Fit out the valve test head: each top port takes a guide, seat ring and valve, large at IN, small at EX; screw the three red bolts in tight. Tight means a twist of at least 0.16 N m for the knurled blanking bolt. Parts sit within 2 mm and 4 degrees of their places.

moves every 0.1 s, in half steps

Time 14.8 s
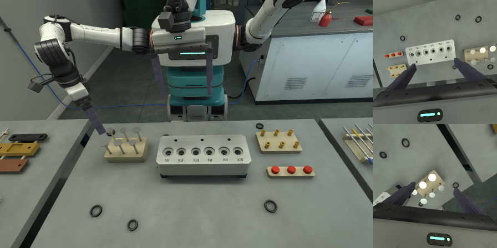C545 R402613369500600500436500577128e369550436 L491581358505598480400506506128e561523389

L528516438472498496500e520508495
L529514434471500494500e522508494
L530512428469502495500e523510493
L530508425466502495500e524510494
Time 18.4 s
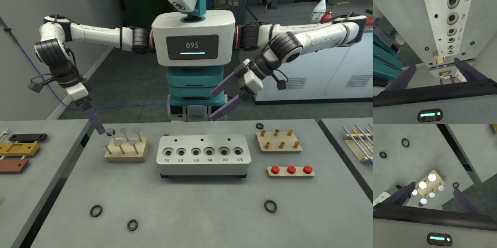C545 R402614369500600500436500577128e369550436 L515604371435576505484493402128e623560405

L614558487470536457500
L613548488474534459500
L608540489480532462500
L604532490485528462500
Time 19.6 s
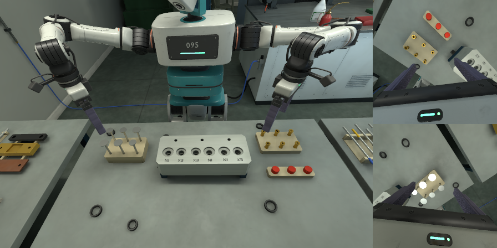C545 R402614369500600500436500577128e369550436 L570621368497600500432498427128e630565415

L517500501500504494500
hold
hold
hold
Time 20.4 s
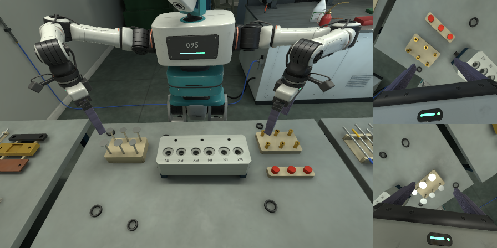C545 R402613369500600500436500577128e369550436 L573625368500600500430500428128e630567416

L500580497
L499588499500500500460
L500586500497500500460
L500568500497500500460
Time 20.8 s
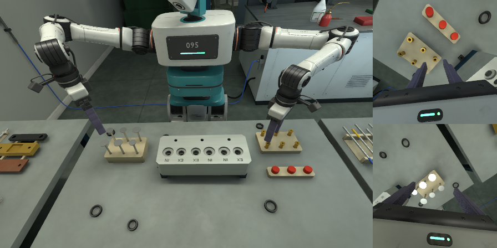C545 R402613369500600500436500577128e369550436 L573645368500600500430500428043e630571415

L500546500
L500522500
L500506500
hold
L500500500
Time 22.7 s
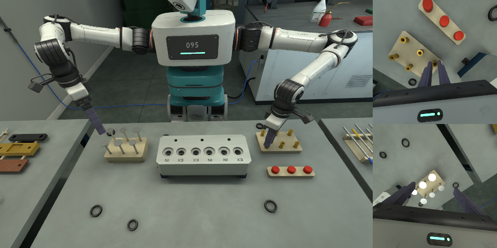C545 R402613369500600500436500577128e369550436 L573656368500600500430500428017e630575414

hold
L500488500
L500470500
L487448498e495480494
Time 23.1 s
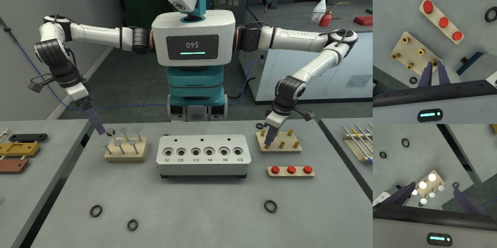C545 R402613369500600500436500577128e369550436 L573653368500600499430500428017e630574415

L465430494
L447420491
L437422489
L430426487
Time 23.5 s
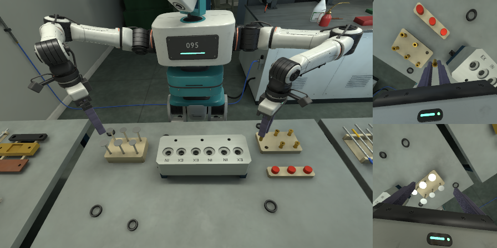C545 R402613369500600500436500577128e369550436 L560634365500600499430500428017e625568407

L424432487
L417448485e441462437
L407466483e431464435
L402482483e424474436
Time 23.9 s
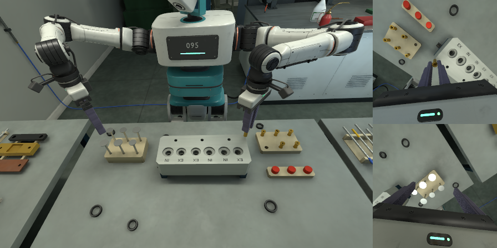C545 R402613369500600500436500577128e369550436 L541624362501600500430501428017e612560392

L399494483e420480440
L398498481
L398500481
L398500481
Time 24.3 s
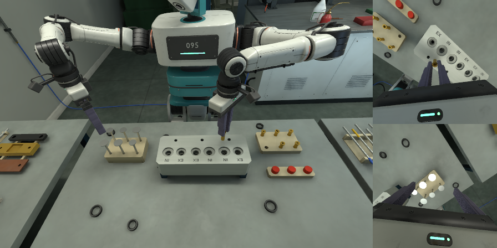C545 R402613369500600500436500577128e369550436 L519624358501600500430501428017e593557380

L399500483
L399500483
L398500481
L399500480
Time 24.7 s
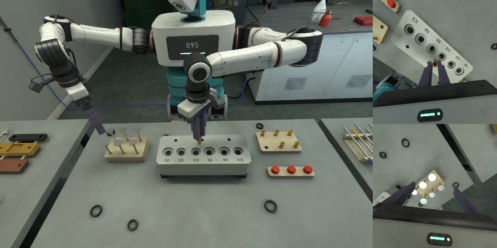C545 R402613369500600500436500577128e369550436 L496624354501600501430501428017e572556373

L399500480
L400500482
L400500482
L416506484
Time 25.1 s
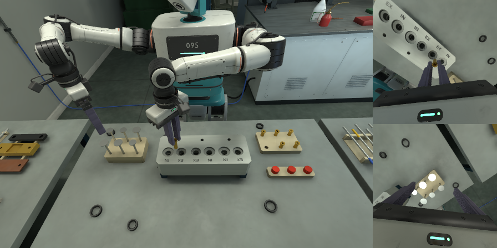C545 R402613369500600500436500577128e369550436 L475624351501600501430501428017e549558372

L444518488
L474518491
L492510494
hold
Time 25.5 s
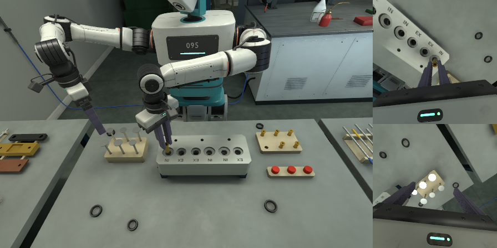C545 R402613369500600500436500577128e369550436 L469627349500600500430500428017e540560373

hold
hold
L501516501
L501532501e500510497
L501534499e500512497
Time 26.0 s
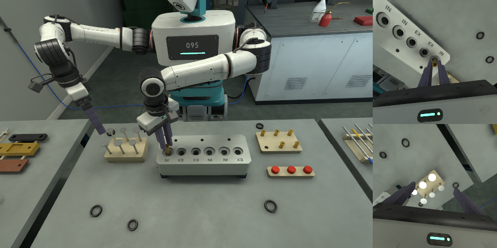C545 R402613369500600500436500577128e369550436 L469630349500600500430500428017e541561373

L501526499e500512497
L500526500e500514497
L500526500e499510499
L500518500
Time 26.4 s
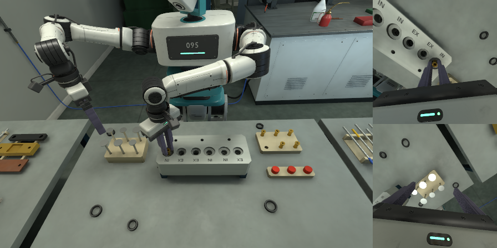C545 R402614369500600500436500577128e369550436 L469636349500600500430500428017e541564373

hold
hold
hold
L500500500500500500518
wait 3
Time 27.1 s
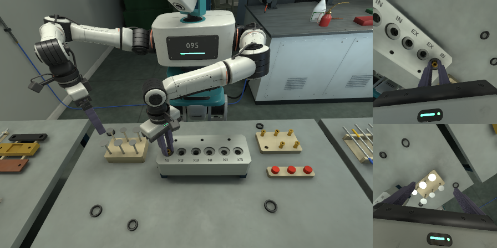C545 R402613369500600500436500577128e369550436 L469637349500600500430500428017e541564373

hold
hold
L500496500
L504478502
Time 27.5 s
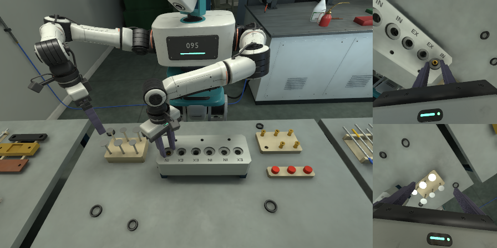C545 R402613369500600500436500577128e369550436 L469637349500600500430500428035e541564373

L515462505
L549470516
L583486527
L602498533
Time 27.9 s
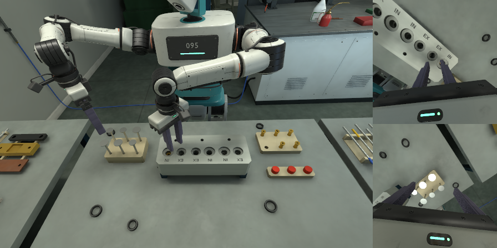C545 R402614369500600500436500577128e369550436 L479631353500600499430499428035e552560371

L604504536
L606506537
L606506537
L606506537
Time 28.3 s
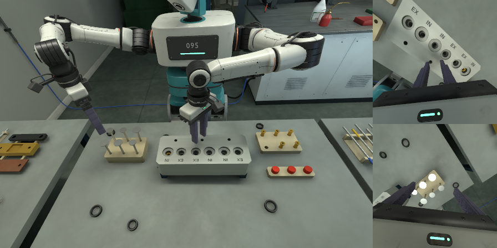C545 R402614369501600500436500577128e369550436 L502632361499600499430499428035e577559373

L606506537
L607506536e601498541
L607506536
L604506536
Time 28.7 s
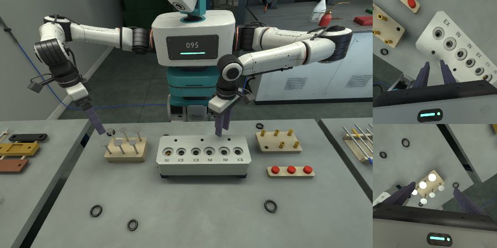C545 R402613369501600500436500577128e369550436 L525633368499600499430499428035e599559382

L604508536
L604510536
L604516536
L601528536
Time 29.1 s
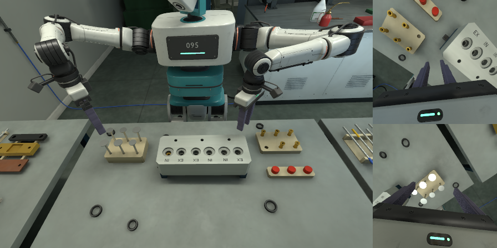C545 R402614369501600500436500577128e369550436 L545634375499600499430499428035e620564399

L599538535
L594544534
L589546531501500499500
L565544522
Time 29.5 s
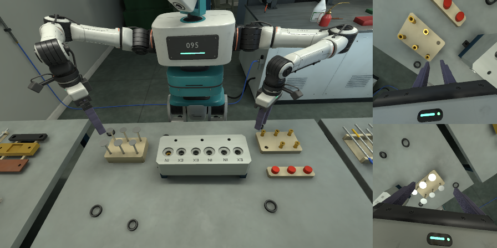C545 R402613369501600500436500577128e369550436 L568644384499600500430499428035e633572422

L538538512
L515522505
L504508502
hold
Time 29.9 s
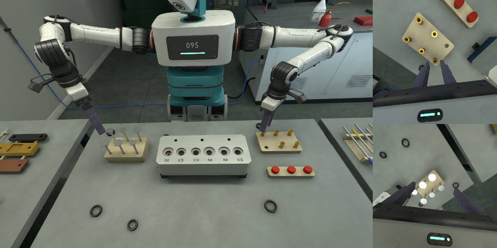C545 R402613369500600500436500577128e369550436 L573650385500600500430500428035e635574428

hold
L500512497
L500524497
L501528499
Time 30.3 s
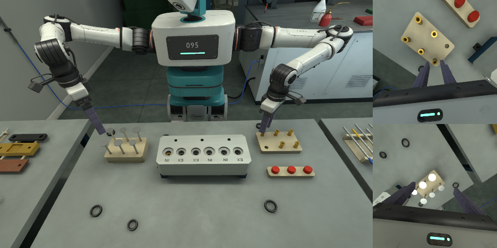C545 R402613369500600500436500577128e369550436 L573652385500600500430500428035e635575427

L501524501
L500514500
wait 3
L500500500500500500465
hold
hold
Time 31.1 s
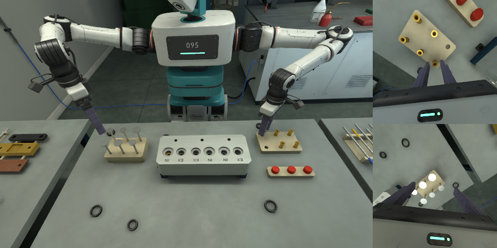C545 R402613369500600500436500577128e369550436 L573656385500600500430500428035e634575427

hold
hold
hold
hold
hold
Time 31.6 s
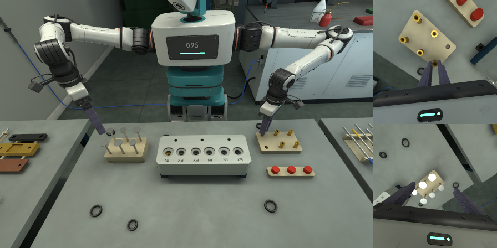C545 R402613369500600500436500577128e369550436 L573656385500600500430500428017e634575427

L500488500
L500468500
L485448495
L463432485e485476457
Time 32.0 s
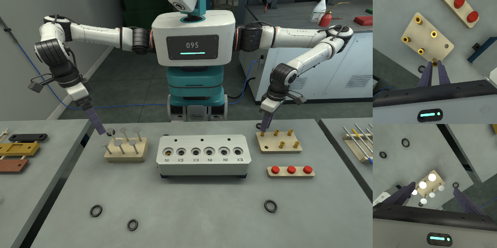C545 R403613369500600500436500577128e369550436 L572649385500600500430499428017e634574426

L442430477e472464426
L428434470
L421438469
L418440468
